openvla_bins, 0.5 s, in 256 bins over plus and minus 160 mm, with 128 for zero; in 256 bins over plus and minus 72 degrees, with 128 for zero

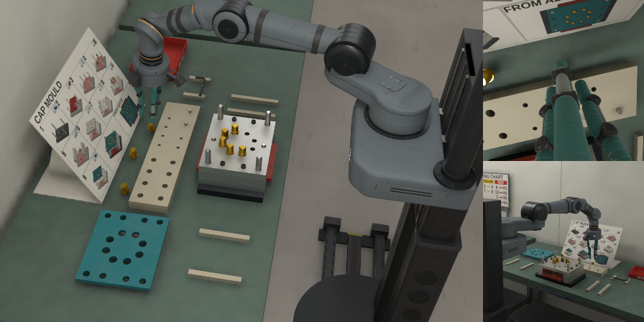R -266 -138 1890, -12 68 72, -36 -71 61, 30. Base. Camera 1304, 4 -72 -70

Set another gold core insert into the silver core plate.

127 135 136 128 128 128 59 128 128 128
